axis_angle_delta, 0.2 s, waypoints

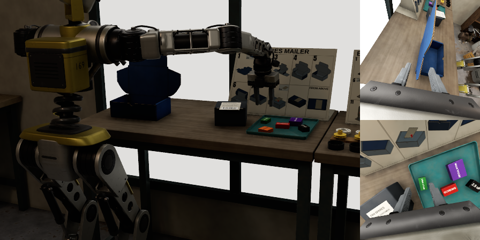R 496 -525 84, 17 -2 -98, -12 -99 0, 46. L 535 145 208, -6 -71 -70, -99 -2 11, 46. Base. Camera -1333 -1031 541, 87 41 -27, 42 -91 -3

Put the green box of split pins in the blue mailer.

right position: -0.1 -0.6 -1.6; rotation: -0.88 -0.30 -0.37 0.5
left position: 0.0 0.0 0.0; rotation: -0.18 -0.91 0.37 0.6
base: 0.0 0.0 0.0
